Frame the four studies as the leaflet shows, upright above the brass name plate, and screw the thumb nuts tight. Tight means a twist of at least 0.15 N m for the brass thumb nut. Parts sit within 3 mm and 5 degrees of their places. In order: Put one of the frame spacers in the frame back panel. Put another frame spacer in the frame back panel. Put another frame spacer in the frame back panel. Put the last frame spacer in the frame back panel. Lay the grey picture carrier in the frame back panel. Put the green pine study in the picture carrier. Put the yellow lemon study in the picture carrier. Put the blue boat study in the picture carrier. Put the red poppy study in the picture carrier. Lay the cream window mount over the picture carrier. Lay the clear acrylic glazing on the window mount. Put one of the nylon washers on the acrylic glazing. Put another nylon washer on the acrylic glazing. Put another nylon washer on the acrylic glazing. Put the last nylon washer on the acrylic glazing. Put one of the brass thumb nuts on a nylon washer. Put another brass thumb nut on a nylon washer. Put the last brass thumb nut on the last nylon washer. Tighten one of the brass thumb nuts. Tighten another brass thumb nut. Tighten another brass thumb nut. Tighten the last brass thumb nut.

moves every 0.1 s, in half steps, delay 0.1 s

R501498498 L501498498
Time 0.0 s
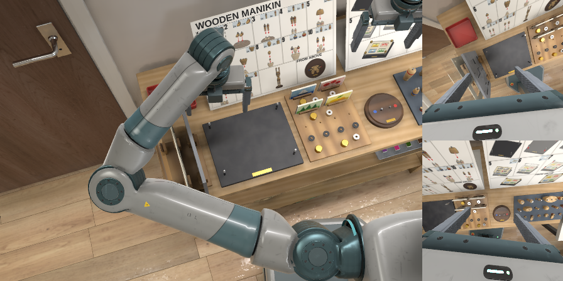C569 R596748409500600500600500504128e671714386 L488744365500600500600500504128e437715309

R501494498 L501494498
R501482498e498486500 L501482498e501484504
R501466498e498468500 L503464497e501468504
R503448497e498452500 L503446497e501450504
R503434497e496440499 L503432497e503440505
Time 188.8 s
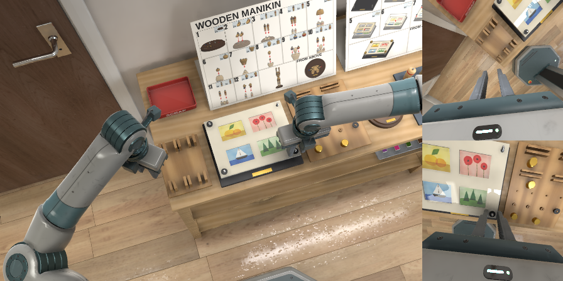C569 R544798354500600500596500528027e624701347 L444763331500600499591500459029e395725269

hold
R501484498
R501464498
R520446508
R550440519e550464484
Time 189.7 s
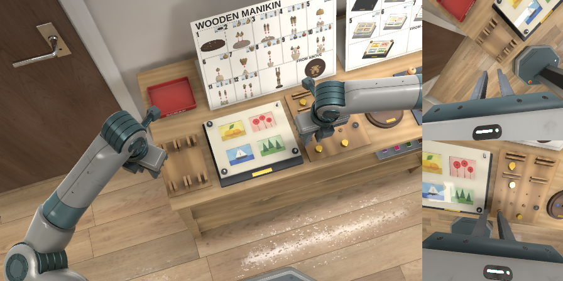C569 R556788360500600500596500528027e634695343 L444763331500600500591500459029e394725269

R624498553e587506459
R625498552e581504458
R621506551e574502458
R616516548
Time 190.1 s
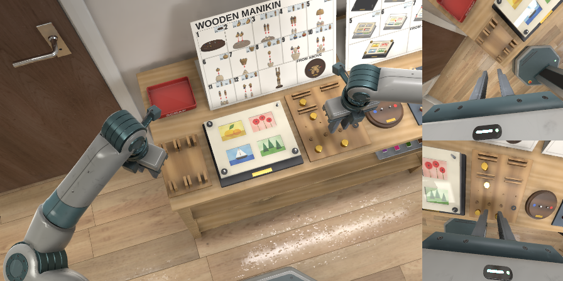C569 R576788369500600500596500528027e649696336 L444762331500600499591500459029e394725269

R594528539
R569536529502502500500
R541532515
hold
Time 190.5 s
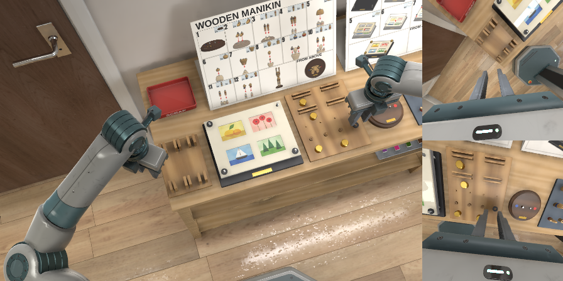C569 R591793376500600500596501527027e658699331 L444763331500600499591500459029e395725269

hold
R502500500
hold
hold
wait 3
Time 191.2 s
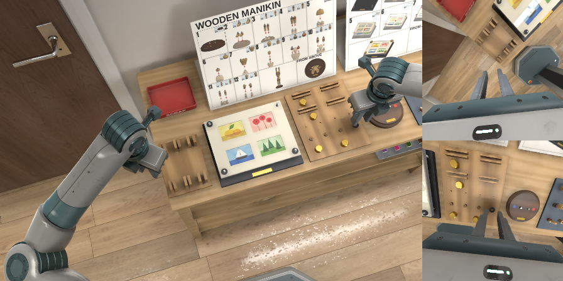C569 R592794376500600500596500527027e659699330 L444763331500600499591500459029e395725269

hold
hold
R498498499
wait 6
R499520496
R499540496498498499500
R499552496
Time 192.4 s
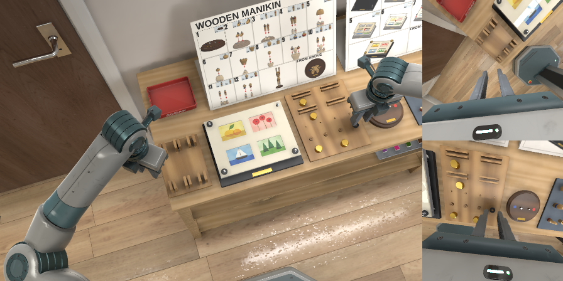C569 R591796376500600500596500527027e658701331 L444763331500600499591500459029e395725269

R498548499
R500534498
hold
hold
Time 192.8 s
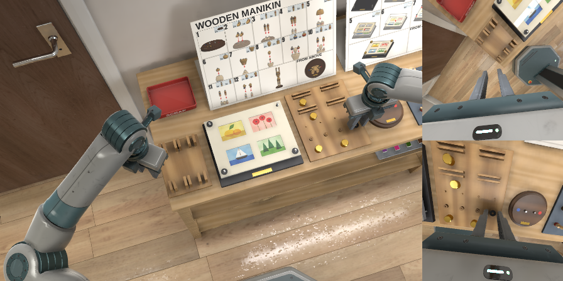C569 R591803376500600499596500528027e657704332 L444763331500600499591500459029e395725269

hold
hold
R500498498502500501497
hold
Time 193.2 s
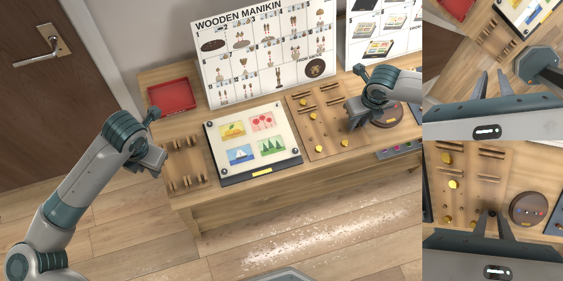C569 R591804376500600499596500528027e656704332 L444763331500600499591500459029e395725269

R500498498500500500497
R500498498500500500500
R500498498500500500497
hold
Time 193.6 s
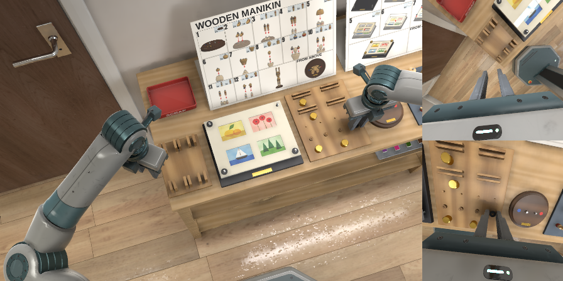C569 R591804376500600500596500528019e657704332 L444763331500600499591500459029e395725269

R500498498500500500497
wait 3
R500474498500500500493e499484502
R500448498e502472500 Le503498503
R492418500e498458500
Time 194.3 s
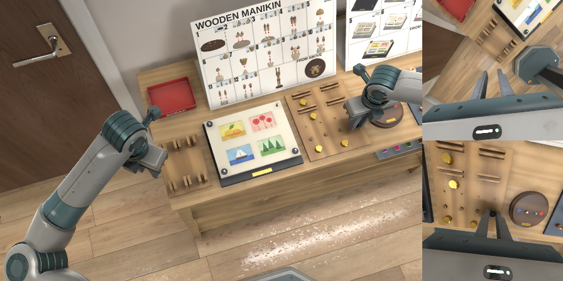C569 R591803376500600499596500528018e657704332 L444763331500600499591500459029e395725269

R480406503
R446420513
R409446526
R381474536
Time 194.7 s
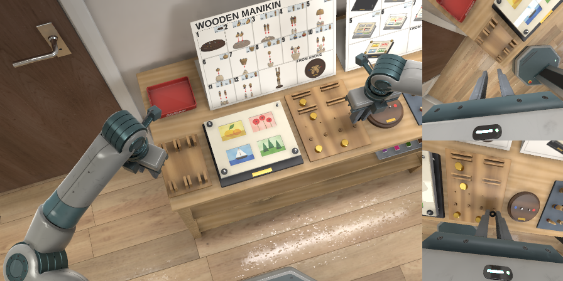C569 R587789377500600500596500528018e653696334 L444762330500600499591500459029e394725269

R368490540
R362496541e370504560
R361496539e368500552
R361496539
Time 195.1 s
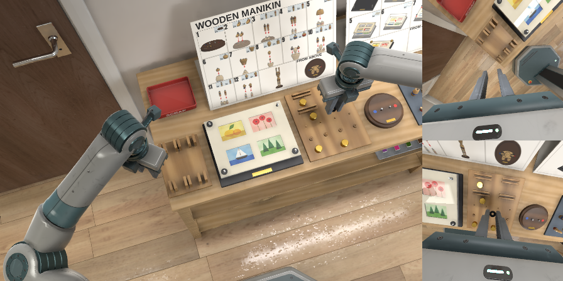C569 R569788383500600499596500528018e639697341 L444763331500600499591500459029e394725269

R363498539
R365504538
R375512538
R400522530
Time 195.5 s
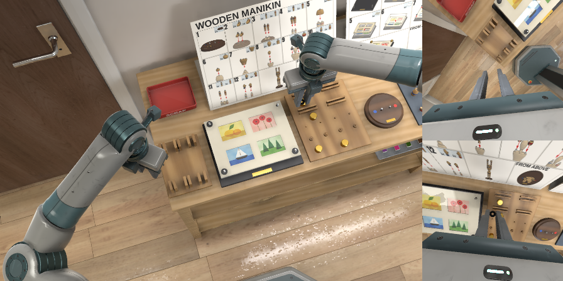C569 R547788390500600499596500528018e617698348 L444763331500600499591500459029e394725269

R428530519
R459524510
R482514504
hold
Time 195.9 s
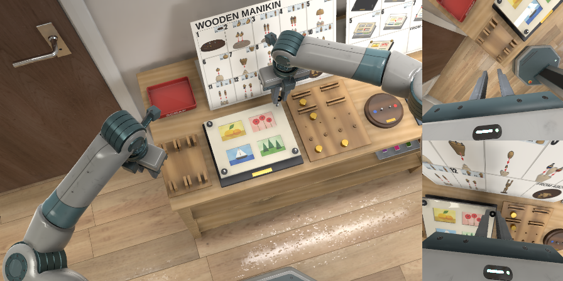C569 R532792394500600499596500528018e602703350 L444763331500600499591500459029e394725269

hold
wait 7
R504498499
hold
hold
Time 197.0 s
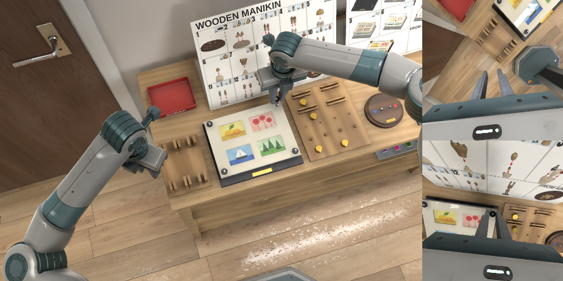C569 R532792394500600499596500528018e602703350 L444763331500600499591500459029e394725269

hold
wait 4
R503500495
R504502491
R505504486
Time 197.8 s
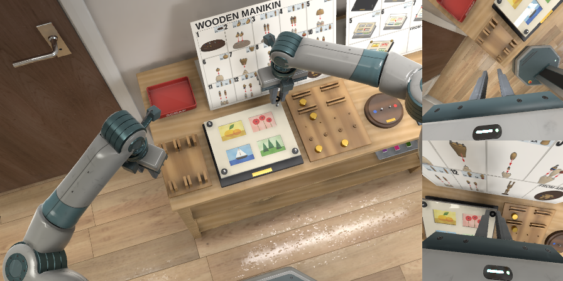C569 R532793394500600499596500528018e602703350 L444763331500600499591500459029e394725269

R505504485e502496501
R503506487e496498501
R502508491e492502502
R503512493e496508499
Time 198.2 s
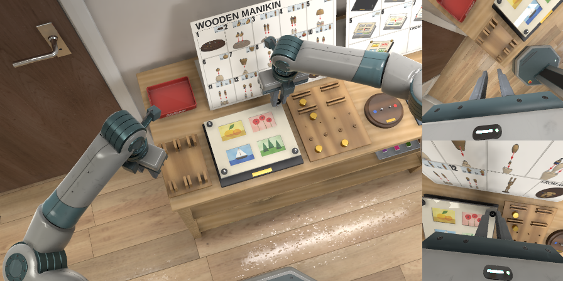C569 R533794392500600500596500528018e603702350 L444763331500600499591500459029e394725269

R503514495e494512501
R501514496e492514500
R501514498e494514499
R500512498e492514500
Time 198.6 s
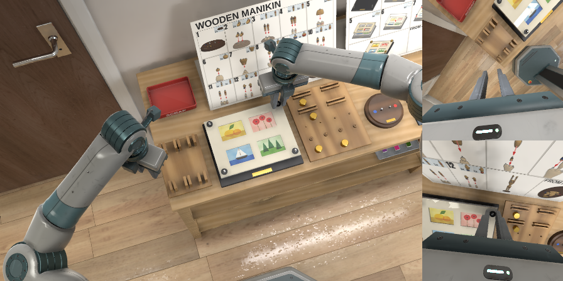C569 R533796392500600499596500528018e603703350 L444763331500600499591499459029e394725269

R501510498
hold
hold
hold
hold
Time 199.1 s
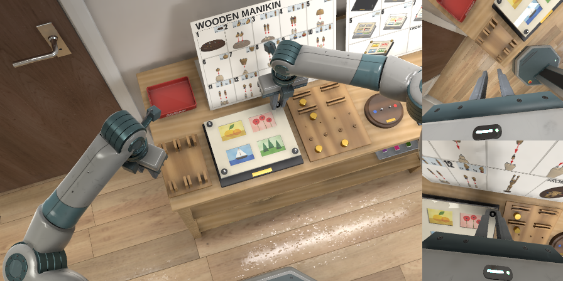C569 R533798392500600500596500528018e603704350 L444763331500600499591500459029e394725269

R501500498500500500514
R501500498500500500512
hold
hold
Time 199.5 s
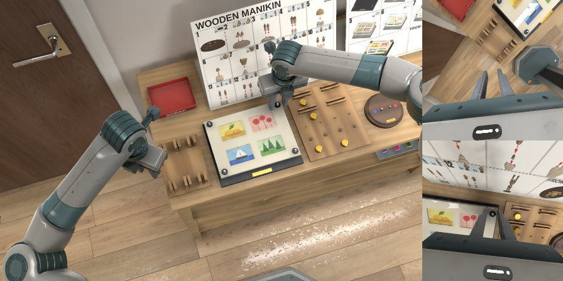C569 R533798392500600500596500528030e603704350 L444763331500600499591500459029e394725269

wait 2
R502496500
R502480500
R507458496
R529442491
R557440482
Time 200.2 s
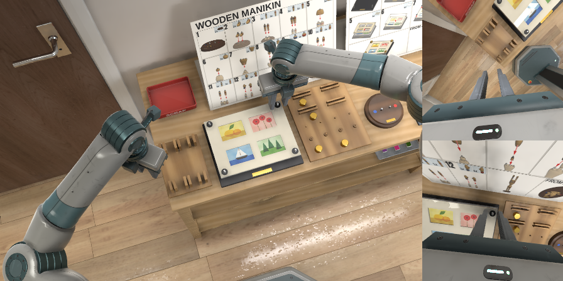C569 R533796392500600499596500528030e604703350 L444763331500600499591499459029e394725269

R589456475
R608478468e603480482
R613502467500500500500e606492477
R607522466e597502475
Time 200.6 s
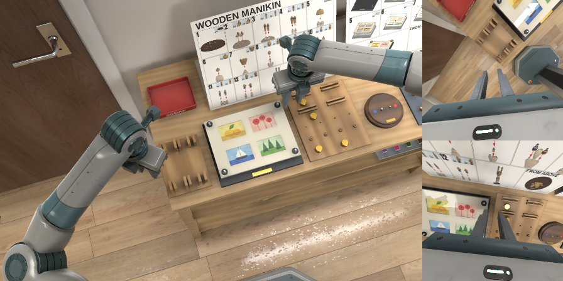C569 R547788388500600500596500528030e621697347 L444763331500600499591499459029e394725269

R584534474
R557538482
R530530489
hold
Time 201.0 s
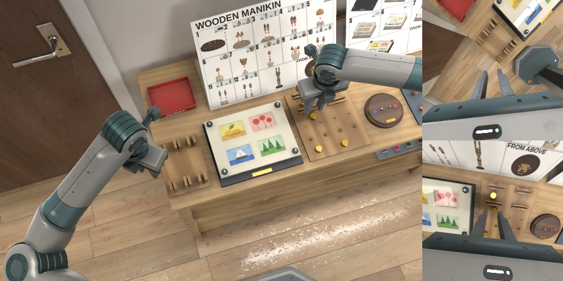C569 R559793385500600500596500528030e630699345 L444763331500600499591500459029e394725269

hold
hold
hold
hold
hold
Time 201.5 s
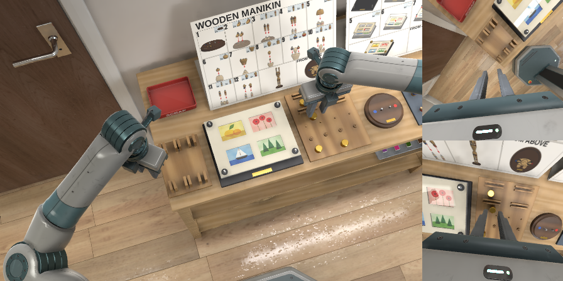C569 R560795384500600500596500528030e631700344 L444763331500600499591500459029e394725269

hold
R501498498
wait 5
R500520500
R498542500500502500500
R498554500
R498550500
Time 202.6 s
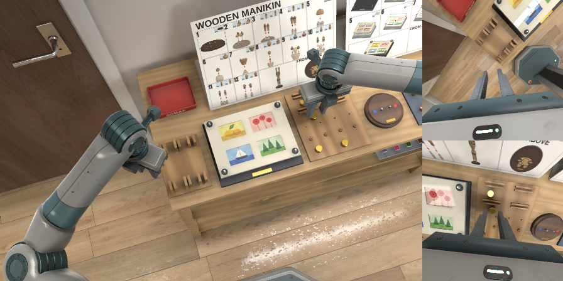C569 R561797384500600500596500528030e631702344 L444763331500600499591500459029e394725269

R500532498
R501516498
hold
hold
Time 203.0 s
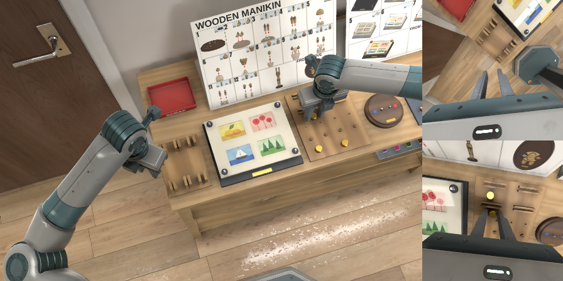C569 R560804384500600500596500527030e629706345 L444763331500600499591500459029e394725269

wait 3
R500498498
hold
hold
R500498498500500500470
hold
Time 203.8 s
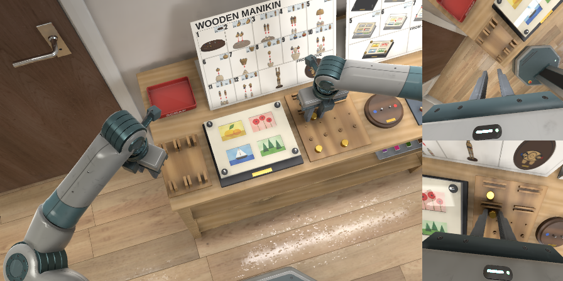C569 R560804384500600500596500527030e629706345 L444763331500600499591500459029e394725269

hold
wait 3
R500476498
R500450498e504474499
R496420499e504456499 Le502500501
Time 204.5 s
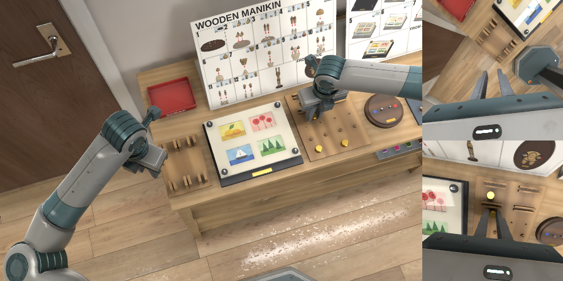C569 R560803384500600500596500527021e629706345 L444763331500600499591500459029e394725269

R487406497e494450501
R453418495e469458507
R418442493e432472518
R387468492
